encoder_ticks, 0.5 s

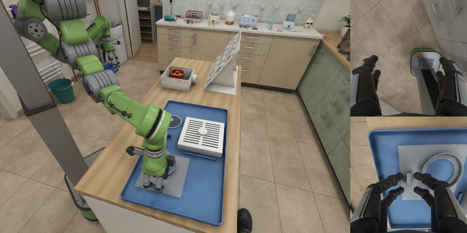R joints 90 3 51 49 133 130 8, 81 -671 44, 0 0 -100, 82 57 0, 21, tips 19 -19 147, 18 19 147, -18 19 147, -18 -19 147. L joints 14 -31 54 93 66 -154 142, 372 267 57, 0 0 -100, 0 -100 0, 126, tips 18 74 147, 18 -74 147, -18 -74 147, -18 74 147. Torso joints 790. Base. Camera -90 -942 581, 51 58 -64, 76 -65 1
3071,2086,2626,2610,3559,3530,2138,21,19,-19,147,18,19,147,-18,19,147,-18,-19,147,2202,1690,2657,3107,2794,291,3664,126,18,74,147,18,-74,147,-18,-74,147,-18,74,147,790,0,0,2048

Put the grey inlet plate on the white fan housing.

3069,2099,2580,2613,3590,3480,2177,21,19,-19,147,18,19,147,-18,19,147,-18,-19,147,2202,1690,2658,3107,2794,291,3664,126,18,74,147,18,-74,147,-18,-74,147,-18,74,147,790,0,0,2048
